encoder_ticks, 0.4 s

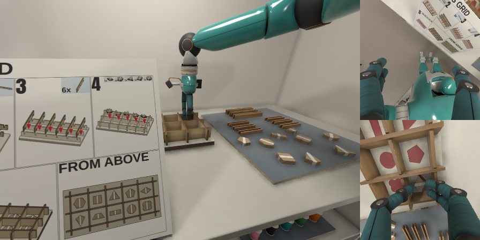R joints 65 81 -61 92 89 -76 67, 475 -422 70, 0 0 -100, 75 -66 0, 25, tips 0 -22 145, 12 19 147, -12 21 147. L joints 120 65 -52 107 -53 116 -8, 338 154 454, 0 0 -100, 0 -100 0, 126, tips 0 75 145, 12 -74 147, -12 -74 147. Torso joints 462. Base. Head -46 25. Camera 171 -66 262, 63 -65 -42, -72 -70 0
2784,2969,1351,3090,3060,1179,2815,25,0,-22,145,12,19,147,-12,21,147,3411,2789,1459,3267,1441,3364,1958,126,0,75,145,12,-74,147,-12,-74,147,462,0,0,2048,1527,2333

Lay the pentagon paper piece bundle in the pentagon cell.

2786,2971,1352,3091,3062,1176,2815,27,0,-22,145,12,21,147,-12,22,147,3411,2789,1459,3267,1441,3364,1958,126,0,75,145,12,-74,147,-12,-74,147,462,0,0,2048,1528,2333
